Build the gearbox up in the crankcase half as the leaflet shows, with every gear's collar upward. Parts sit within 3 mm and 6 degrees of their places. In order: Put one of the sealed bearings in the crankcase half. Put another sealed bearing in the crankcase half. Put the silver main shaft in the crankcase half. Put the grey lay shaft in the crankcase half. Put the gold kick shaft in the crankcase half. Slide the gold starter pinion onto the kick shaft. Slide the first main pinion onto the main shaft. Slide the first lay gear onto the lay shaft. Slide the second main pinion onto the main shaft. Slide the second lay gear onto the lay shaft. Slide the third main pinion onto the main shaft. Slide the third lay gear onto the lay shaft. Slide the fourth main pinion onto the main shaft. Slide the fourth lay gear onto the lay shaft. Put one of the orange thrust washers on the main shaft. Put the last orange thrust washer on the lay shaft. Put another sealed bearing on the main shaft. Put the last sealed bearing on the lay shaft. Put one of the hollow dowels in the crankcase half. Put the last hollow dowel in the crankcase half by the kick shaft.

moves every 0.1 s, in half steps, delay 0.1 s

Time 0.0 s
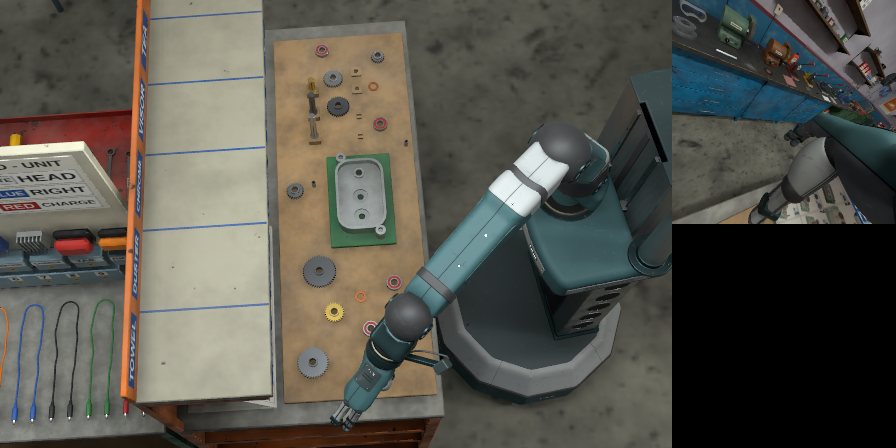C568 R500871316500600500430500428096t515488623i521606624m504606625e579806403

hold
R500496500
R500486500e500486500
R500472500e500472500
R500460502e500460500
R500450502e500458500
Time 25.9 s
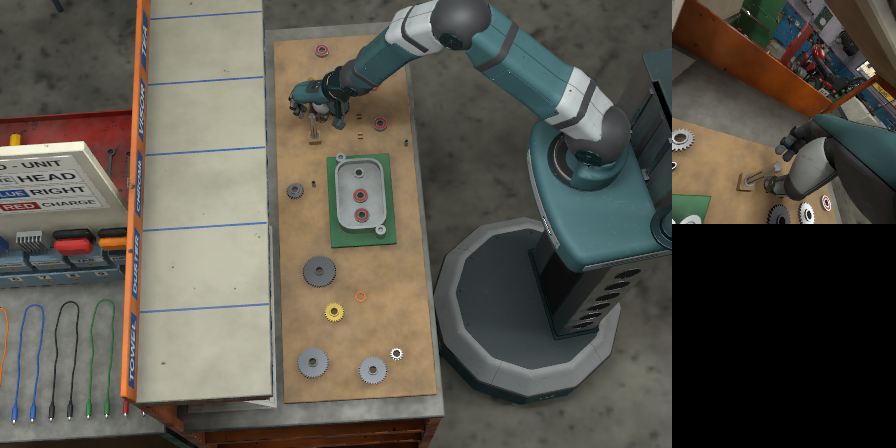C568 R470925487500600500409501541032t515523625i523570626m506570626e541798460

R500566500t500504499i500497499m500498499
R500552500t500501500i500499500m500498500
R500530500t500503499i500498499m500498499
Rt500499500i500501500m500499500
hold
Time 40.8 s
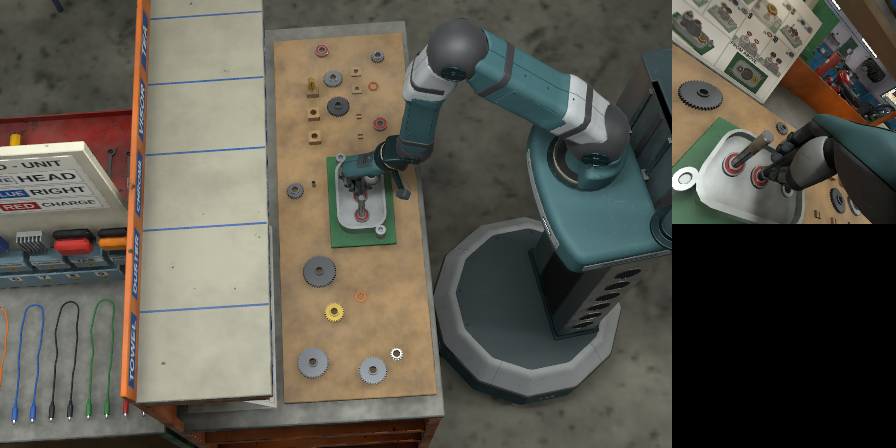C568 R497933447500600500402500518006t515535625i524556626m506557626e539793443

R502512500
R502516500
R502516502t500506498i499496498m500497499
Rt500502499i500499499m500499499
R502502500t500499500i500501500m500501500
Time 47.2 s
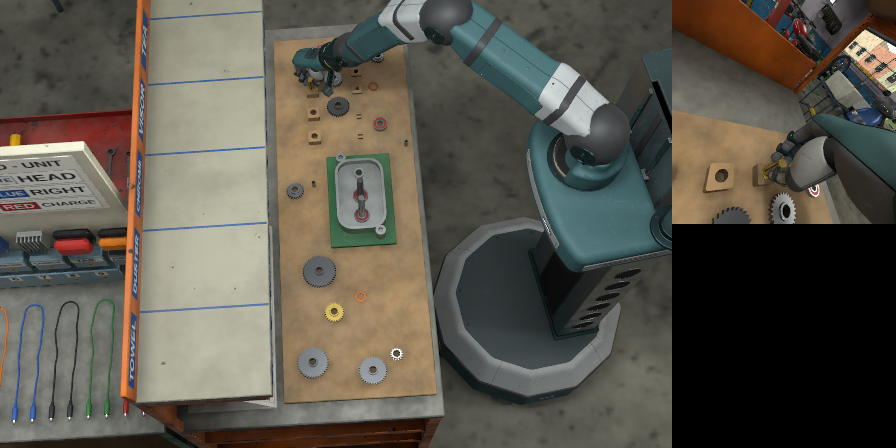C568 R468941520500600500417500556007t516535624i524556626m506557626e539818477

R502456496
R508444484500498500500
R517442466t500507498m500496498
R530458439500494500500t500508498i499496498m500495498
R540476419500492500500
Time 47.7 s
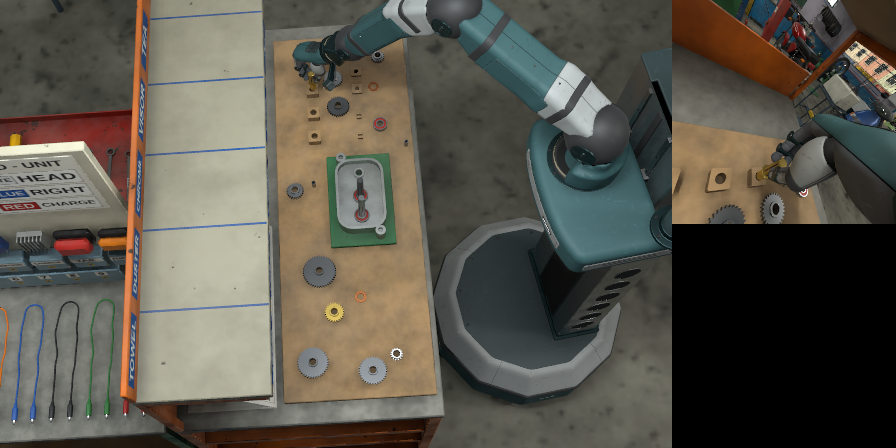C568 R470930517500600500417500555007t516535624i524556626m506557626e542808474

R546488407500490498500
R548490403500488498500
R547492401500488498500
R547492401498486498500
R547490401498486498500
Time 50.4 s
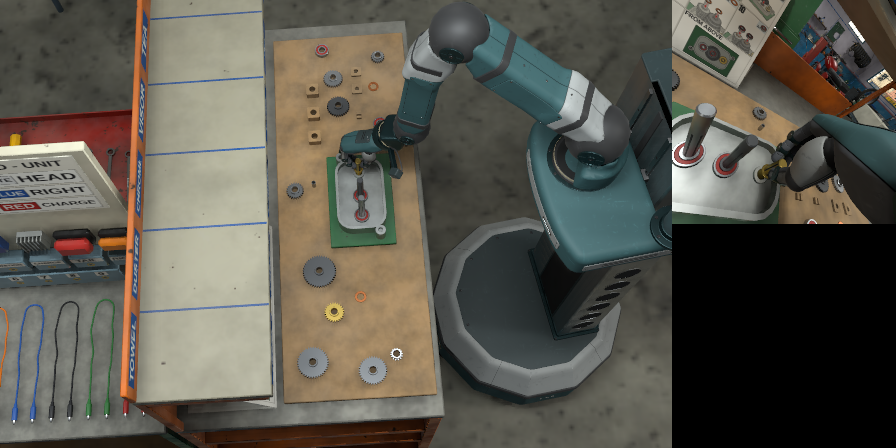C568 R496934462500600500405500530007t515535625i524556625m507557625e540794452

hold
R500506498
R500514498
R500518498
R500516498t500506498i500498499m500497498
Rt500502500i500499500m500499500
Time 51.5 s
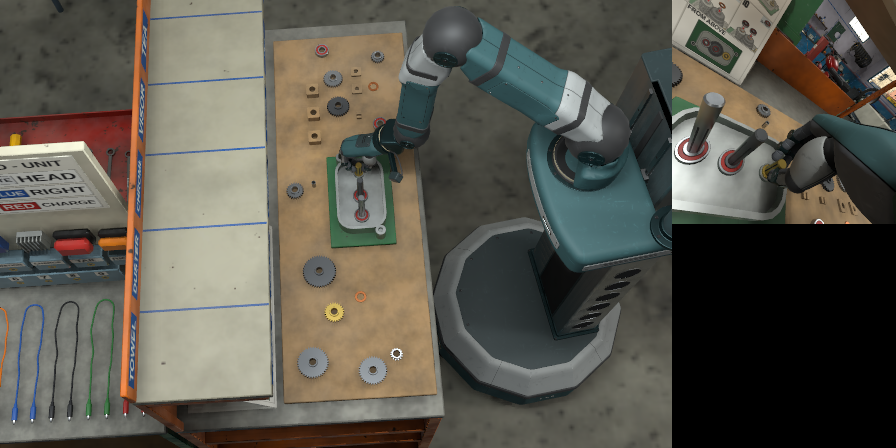C568 R496938461500600500405500530013t515532625i524559625m507560625e538798452

Rm500507500
hold
hold
hold
hold
R500478500t500495500i500505501m500505500
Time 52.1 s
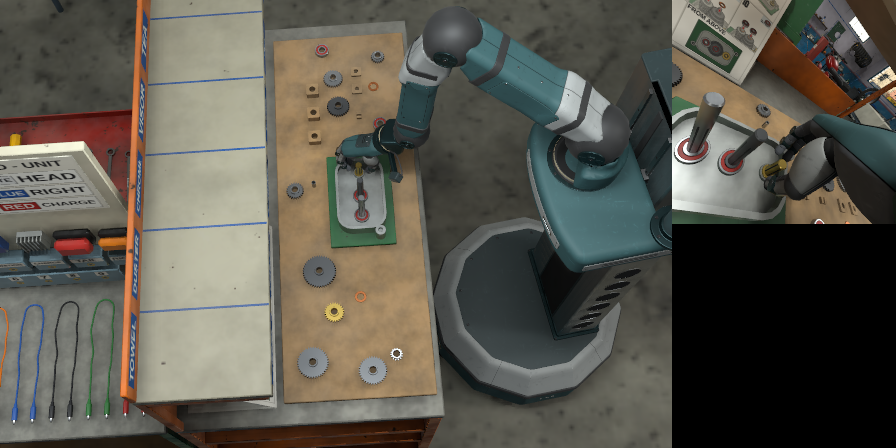C568 R496938461500600500405500530032t515523625i524570625m507570626e538798452

R500454496500498500500t500489500i500511501m500511500
R497426480500494500500i500510500
R495414460500490500500
R490420434500484500500
R486438410500478500500
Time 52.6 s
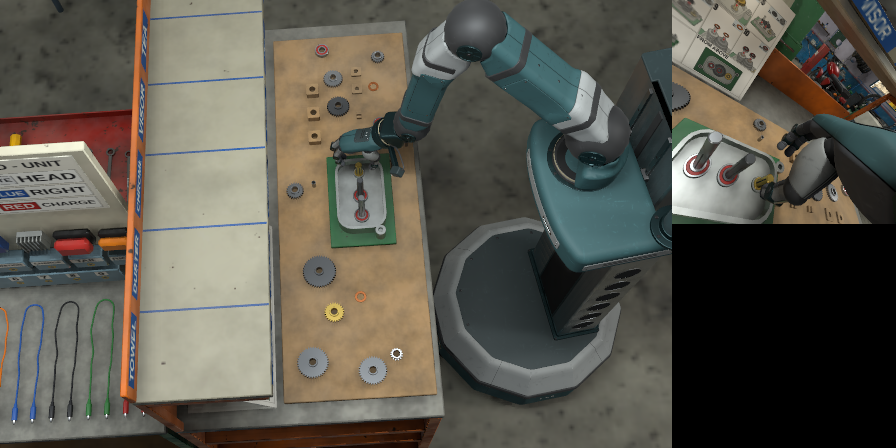C568 R496922456500600500403500525053t515513625i524580625m507581626e546786448

R483462394500474498500
R481480386500472498500
R481502382500472500500
R481520384500472500500
R481540386498474500500
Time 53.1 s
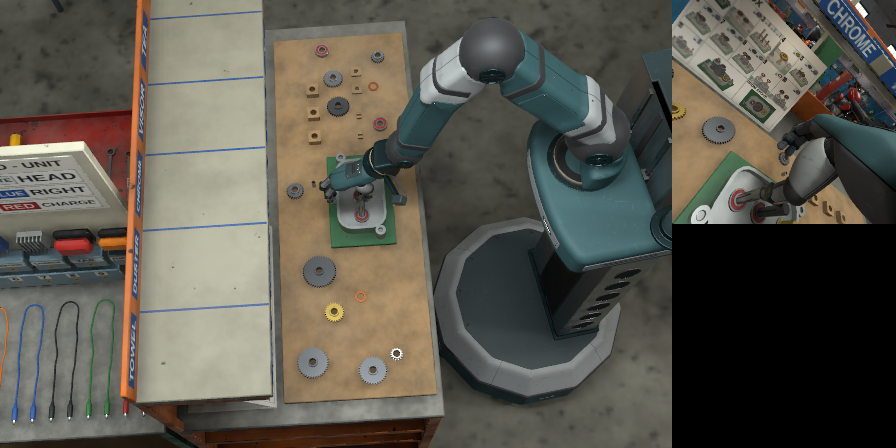C568 R491916430500600500400500502054t515512625i524581625m507581626e550780434

R481552390498476500500
R483558392498476500500
R485558392500476500500
R485556392498478502500
R485556392498478502500
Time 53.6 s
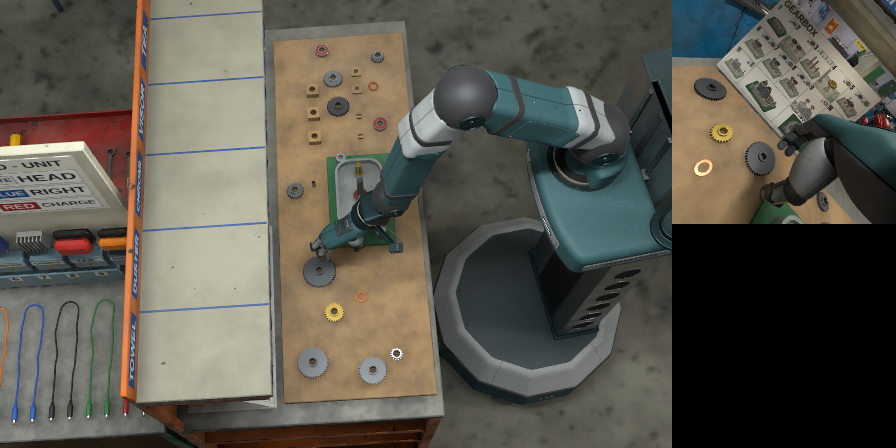C568 R486929403501600501402501480054t515512625i524581625m507581626e541791419

R485556394498480500500
R487554402500480500500
R490546424500486502500
R495536450498492502500
R499520474498496500500
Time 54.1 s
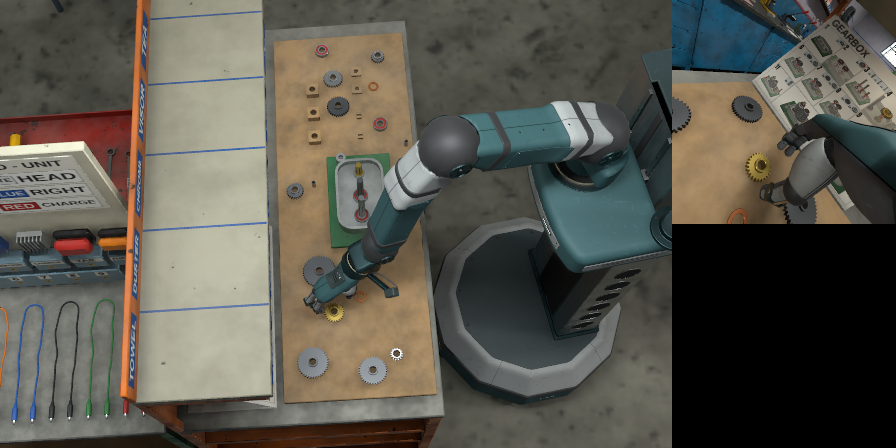C568 R482942381500600501406500465054t515512625i524581625m507581626e535805405

R500508490
hold
hold
hold
R500516500
R500530500
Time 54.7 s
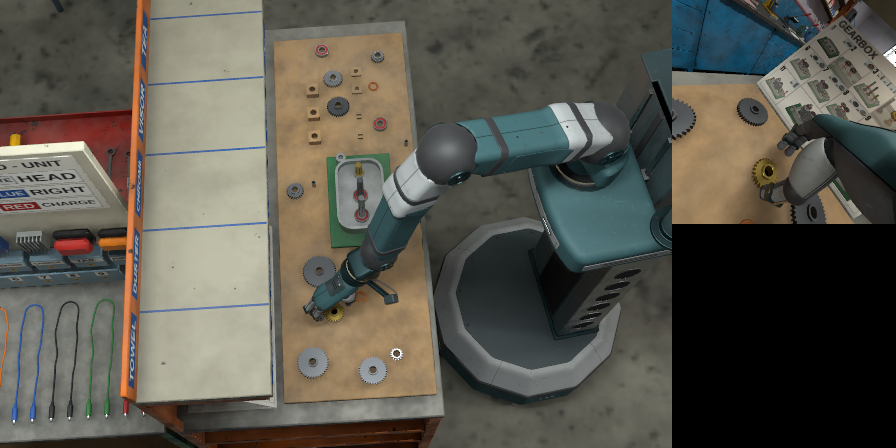C568 R482944379500600500407500464054t515512625i524581625m507581626e534807403

R500536500
R500532500
R500524500
R500516500
hold
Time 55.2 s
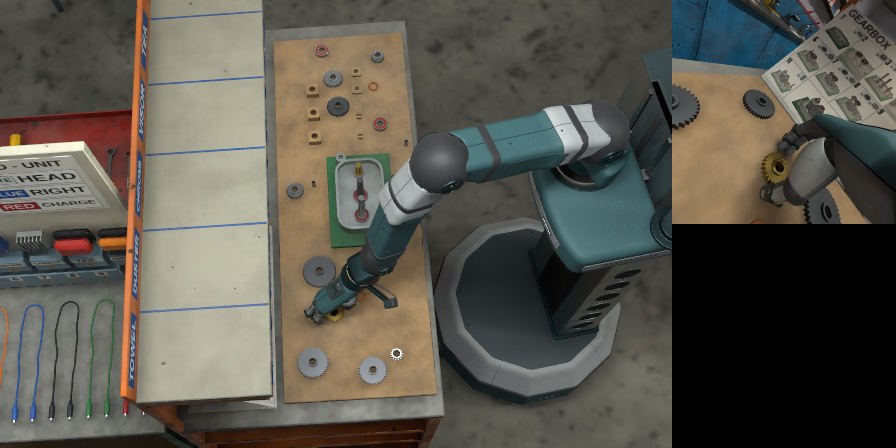C568 R482951379500600500407500464054t515512625i524581625m507581626e532814402

R502506502
Rt500514500i500488500m500488500
hold
Ri499488500m500488500
Rt500507499m500498500
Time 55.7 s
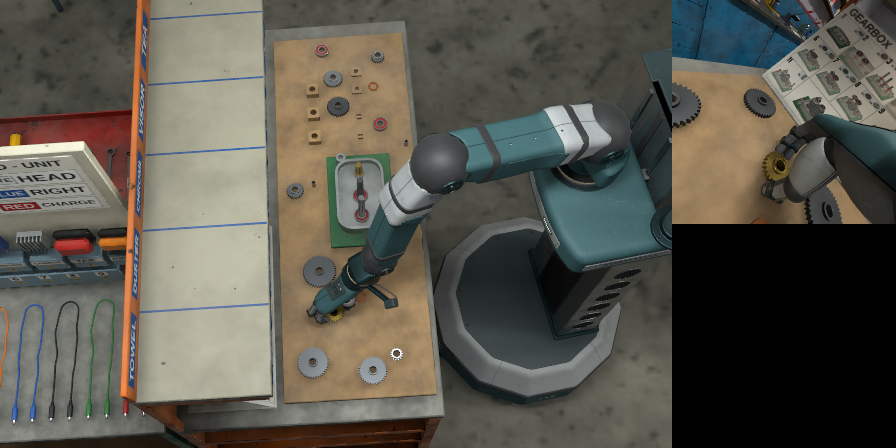C568 R482951379501600500407501464039t515517625i524571625m507571625e532814402

Rt500504499i500499500m500499500
R498504500t501508498i500499499m500498499
Rt501511498i500498499m500497499
Rt501511498
R500500500i499497500m499497499
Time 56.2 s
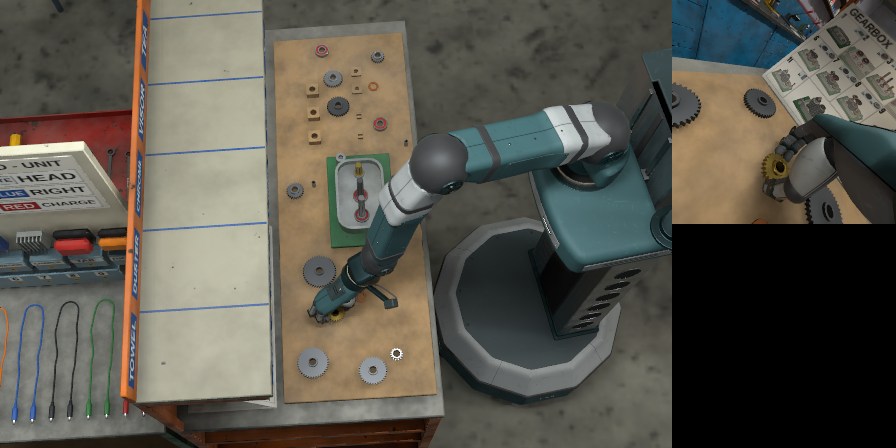C568 R482951379500600500407500464036t515519624i524569625m507570625e532814402

R500496500
R500490500
R500482502
R500480502t500508499i500495499m500496499
R500480500
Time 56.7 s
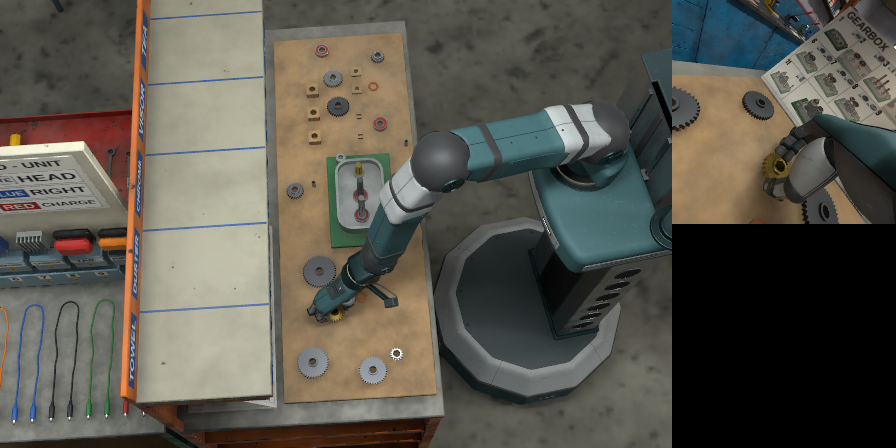C568 R482949379500600500407500464035t515520624i523570626m506570625e532813402

R498486500
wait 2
R500498500
hold
R502494502
R502484506500502500500
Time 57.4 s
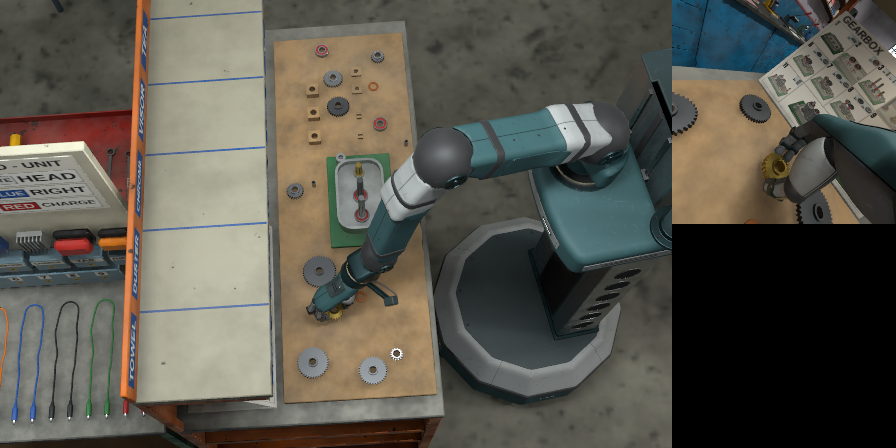C568 R482947379500600500407500464035t515520624i524569626m506570625e533810403

R503472522500504500500
R505464542500508500500
R510458564500512500500
R512452582500516500500
R514448592500518500500
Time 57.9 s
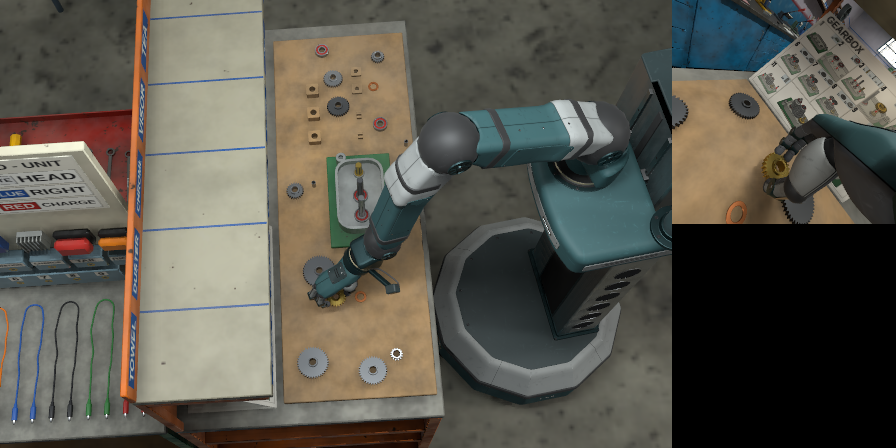C568 R484940386500600500405500469035t515520624i524569626m506570625e535803408

R515446598500520500500
R515446598500520500500
R515446600500522498500
R515446600502522498500
R515446600502522500500
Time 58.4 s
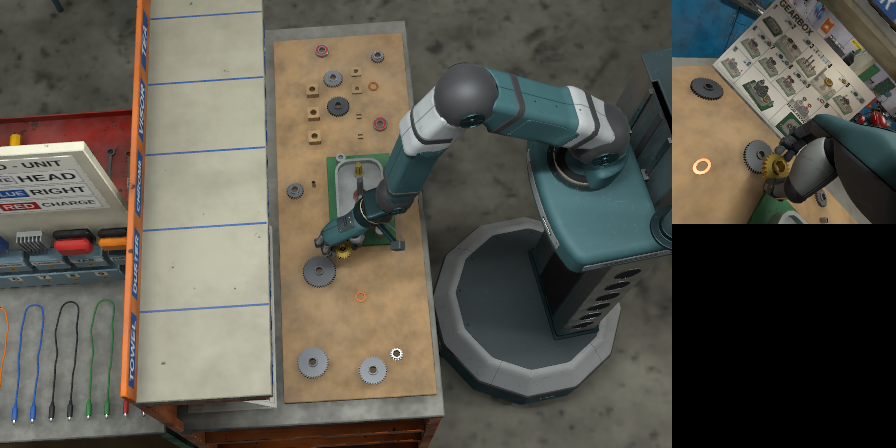C568 R488926410500600499401500486035t515520624i524569626m506570625e542789422

R515454604502524500500
R515466608500526500500
R515484612500526498500
R517500614502528498500
R517516610502526500500
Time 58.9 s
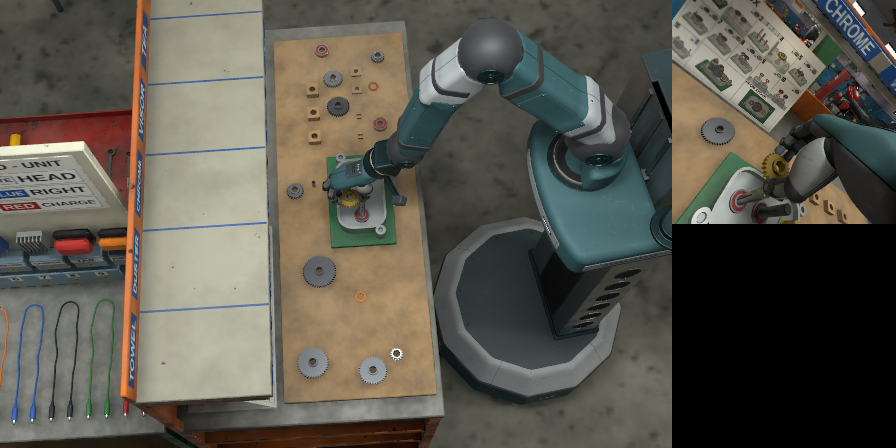C568 R492916435500600499400500508035t515520624i524569626m506570625e550780435

R515528602502524500500
R512540586502520500500
R510554568500516500500
R507556548500512500500
R505544528
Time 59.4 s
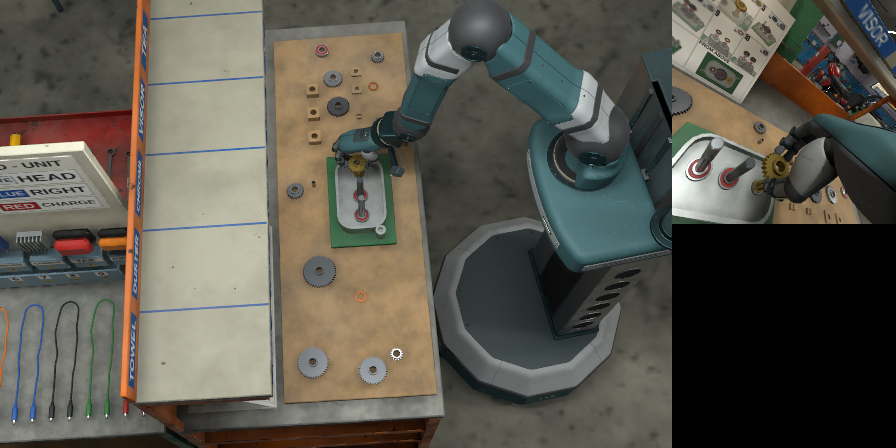C568 R496924458500600500404500527035t515520624i524569626m506570625e546786447

R504528514
hold
R500502504500500500500
hold
hold
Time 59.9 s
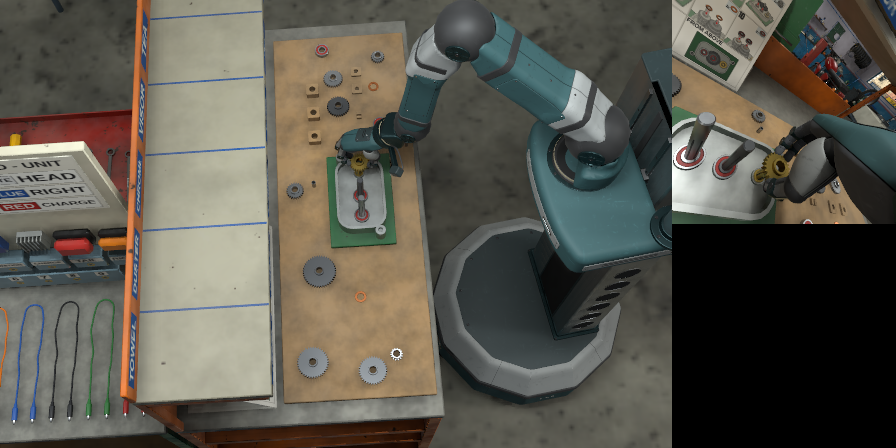C568 R496931461500600500405500530035t515520624i524569626m506570625e542792451

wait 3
R500504498
R500510498
R498512498
R498512500
R500510500
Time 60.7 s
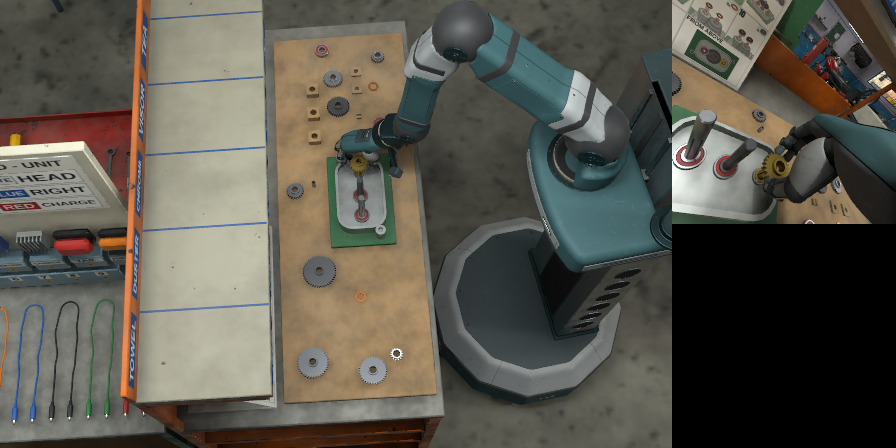C568 R496932461500600500405500530035t515520624i524569626m506570625e541793451

R502510500
hold
hold
R500500500
hold
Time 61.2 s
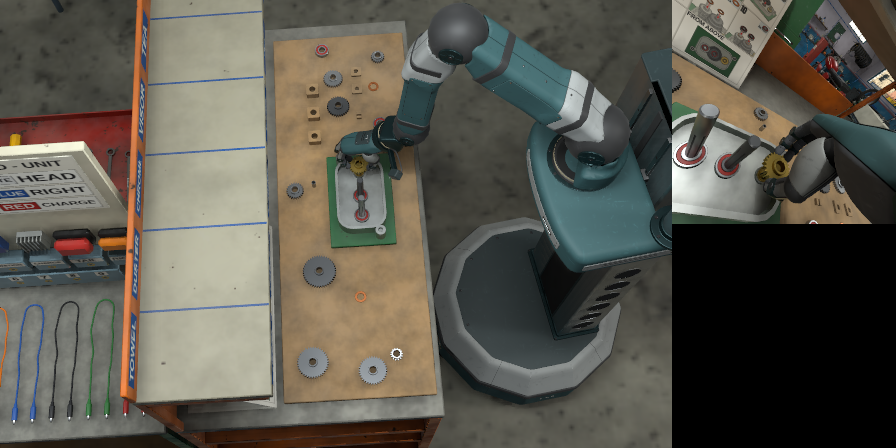C568 R496934461500600500405500530035t515520624i524569626m506570625e540795451

R500502500
R500514500
R500528500
R500536500
R500534500t500506499i499496499
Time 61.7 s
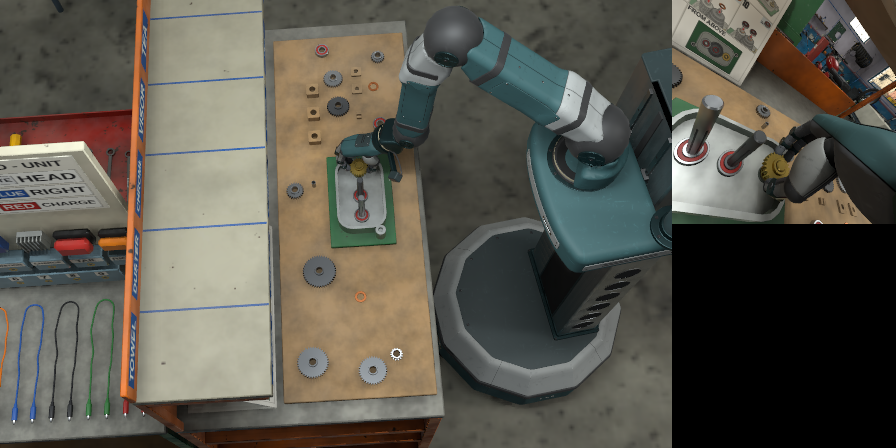C568 R496938461500600500405500530035t515520624i524569626m506570625e538797452

R502522500t500502500i500499500m500499500
Rt500499500i500501500m500501500
Rt500497500i500503500m500503500
Rt500495500i500505500m500505500
Rt500493500i500511500m500509500
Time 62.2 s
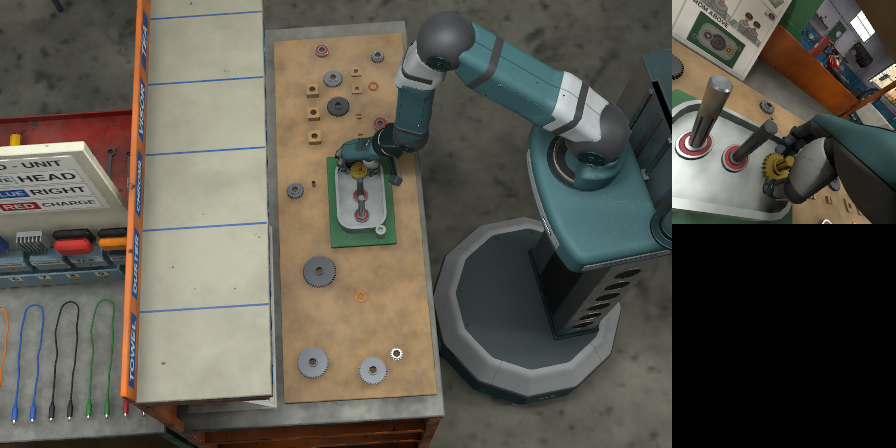C568 R496942461500600500405500530039t515518624i524572626m506572625e535802453

Rt501497500i500508500m500507500
Ri500504500
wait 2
Rm500503500
hold
Rm501504500
hold
Rm500503501
R498496500
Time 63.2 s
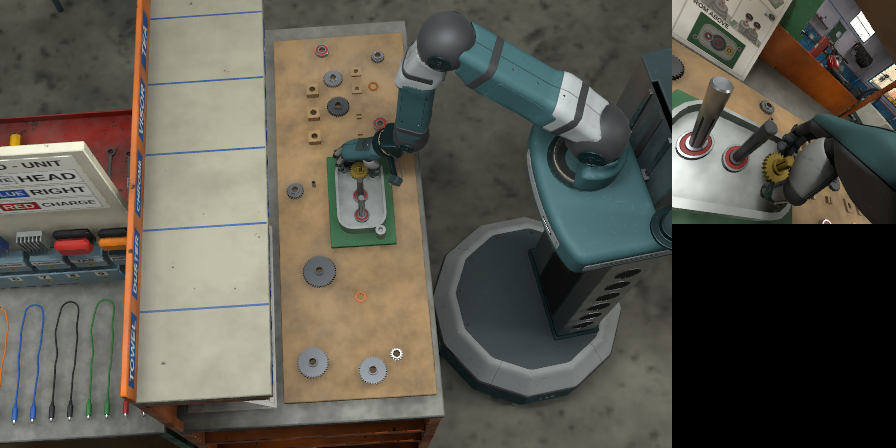C568 R496942461500600500405500530051t515514624i524579626m507579625e536802453

R498478500
R500454500t500505500i500494499m500496500
R504424490500498500500i500494500m500495500
R507404476500494500500t500505500i500494500m500495500
R511406450500488500500t500504500m500495500
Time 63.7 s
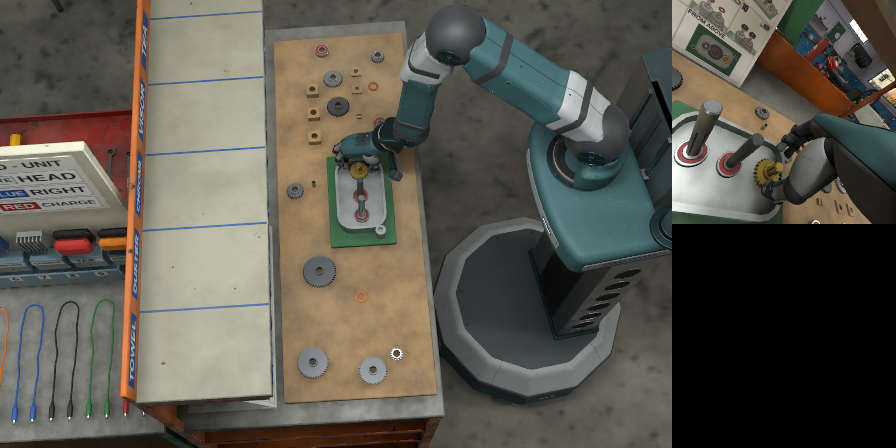C568 R496933460500600500404500529044t515517624i524575625m507577625e540794451

R516422424500482498500t500504499m500498499
R519446401500476498500t500502500m500497500
R521468389500472500500t500503500i499498500m500498500
R523490381500470500500t500498500i500500499m500501500
R523506379498470500500t499500500i500500499m500499500
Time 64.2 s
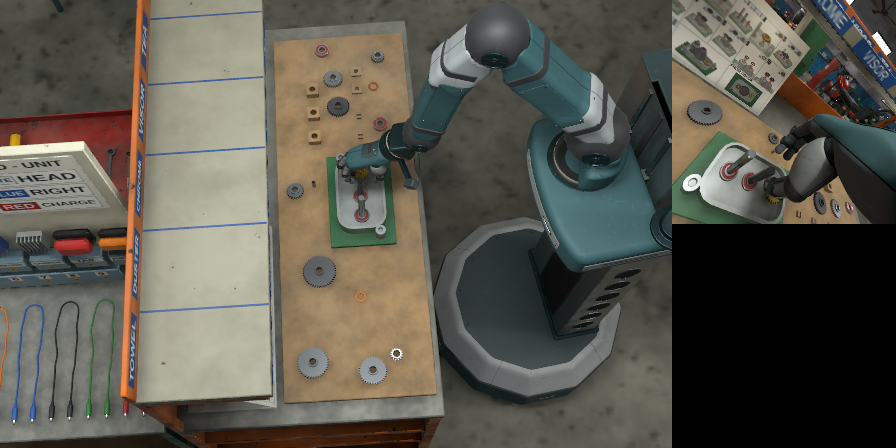C568 R500915441500600501401500512036t516522624i524572626m507573625e553778438

R523522379498468498500i500501500
R523534381498468498500m500499500
R523540383498468500500
R523542383498468500500
R523544383498468500500
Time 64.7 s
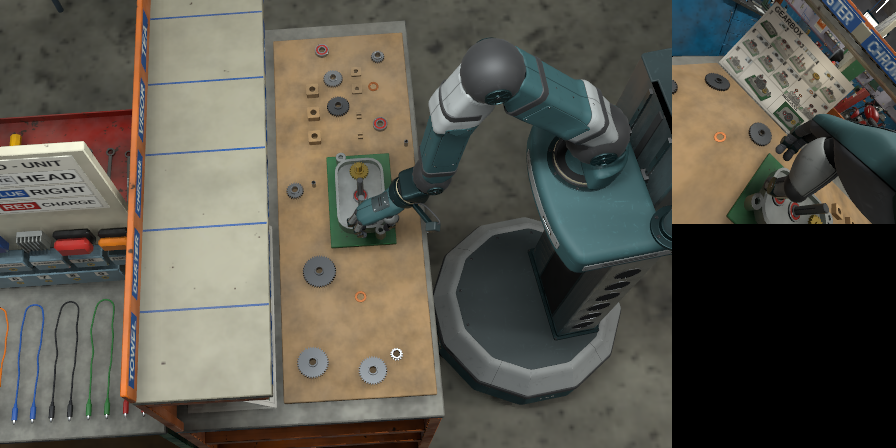C568 R506921413500600501401500485036t515522624i524572625m507572625e550781423

R525544381498468500500
R525544383498470500500
R525544383498470500500
R525544383498470500500
R527544383498472500500
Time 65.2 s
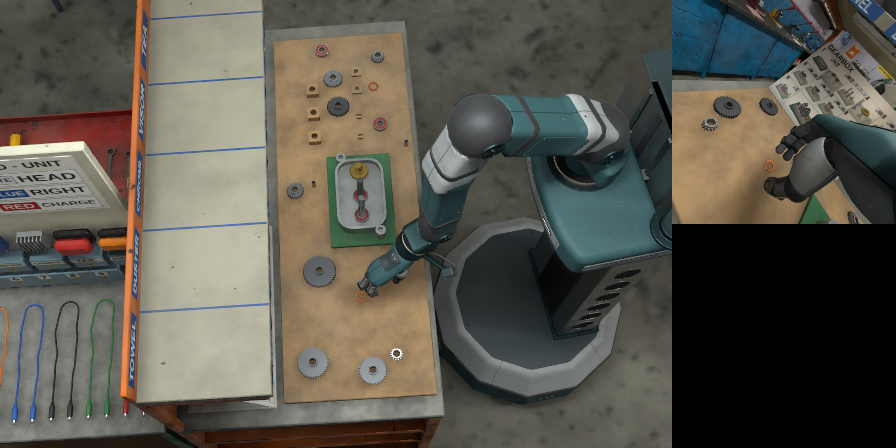C568 R511931385500600501409500459036t515522624i524572625m507572625e545791404

R527542387498474500500
R525540393498476500500
R520536415500480500500
R513530444500488500500
R507518472
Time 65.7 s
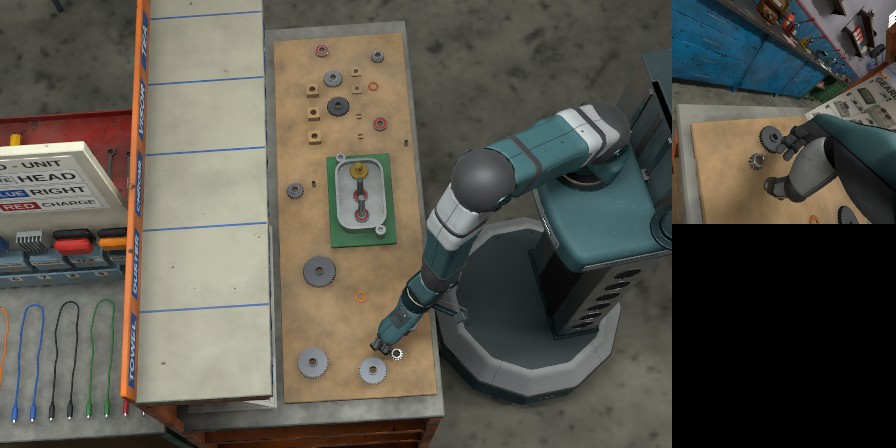C568 R516941359500600501420500440036t515522624i524572625m507572625e547801387

R504506490498498500500
hold
hold
hold
hold
